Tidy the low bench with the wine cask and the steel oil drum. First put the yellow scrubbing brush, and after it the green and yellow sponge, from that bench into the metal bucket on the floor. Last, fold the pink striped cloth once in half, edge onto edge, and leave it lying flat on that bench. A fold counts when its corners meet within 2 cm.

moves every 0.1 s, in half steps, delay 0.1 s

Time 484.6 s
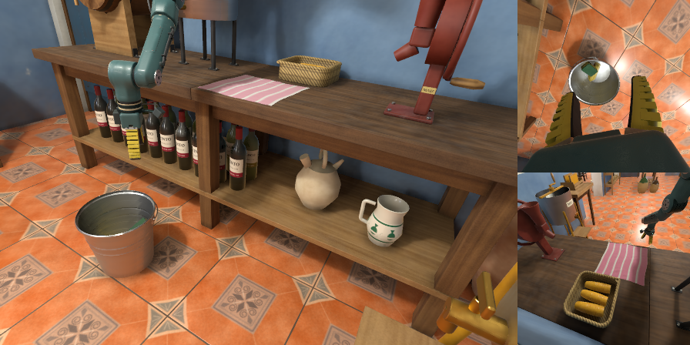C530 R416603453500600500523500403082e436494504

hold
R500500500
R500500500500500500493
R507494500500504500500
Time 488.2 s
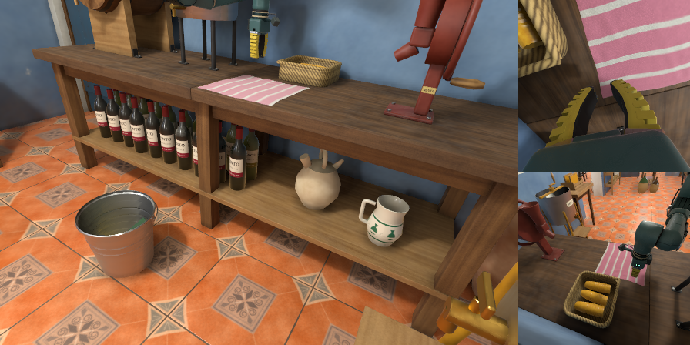C530 R508544560500600500447500415027e442493524

hold
hold
R497506501
R493512503
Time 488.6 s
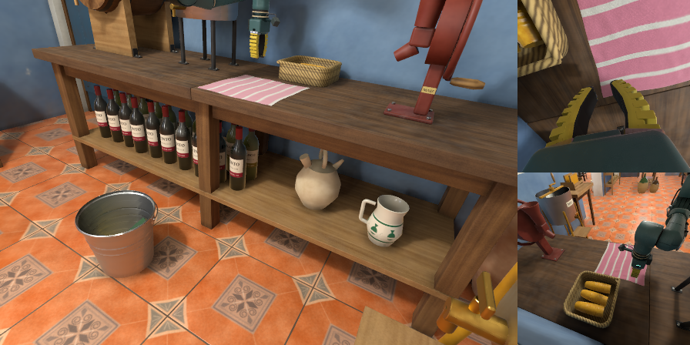C530 R508544560500600500447500415027e442493524

R486524508
R481534512
R479544511
R481550512
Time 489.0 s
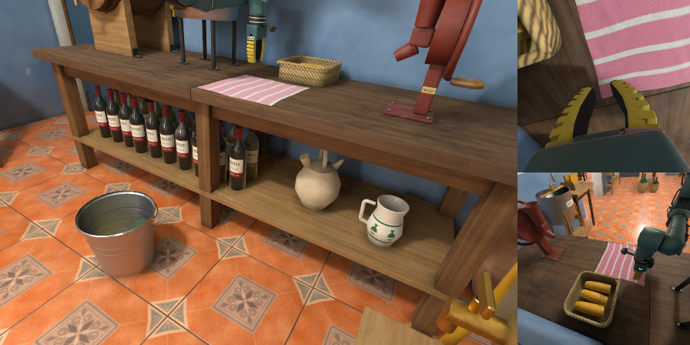C530 R505550562500600500447500415027e441493523

R487546509
R492538505
R496526502
R497516501
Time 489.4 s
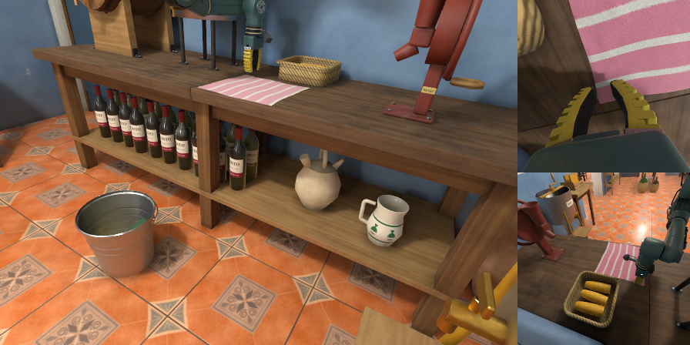C530 R502560563500600500447500415027e440494522

R500508500
hold
hold
hold
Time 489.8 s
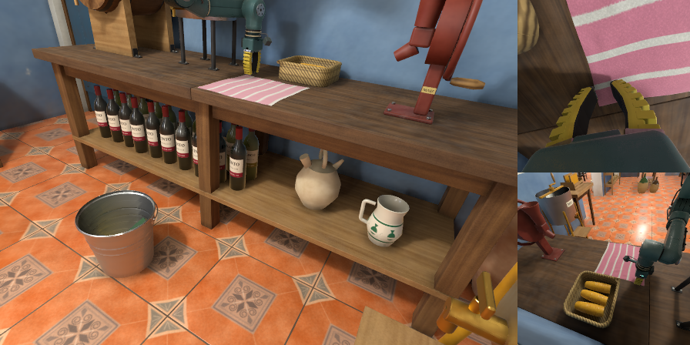C530 R502561563500600500447500415027e440494522

R500502500
R500506500
R500508500
R500508500
